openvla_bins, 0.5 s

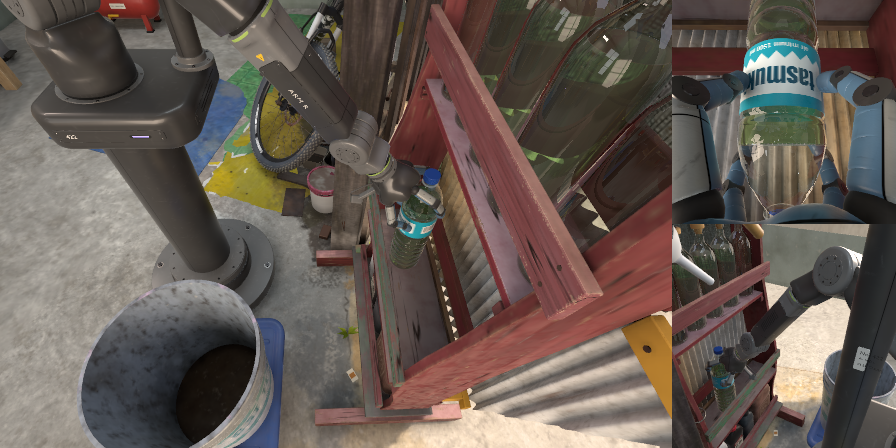R 188 -40 728, 62 44 65, 52 -85 8, 89, tips 0 -54 147, 52 -1 146, 0 51 147, -55 -1 146. Camera 784, 2 -59 -80

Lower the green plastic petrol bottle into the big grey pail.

128 128 128 128 128 128 119 128 138 124 118 129 121 128 119 122 139 129 122
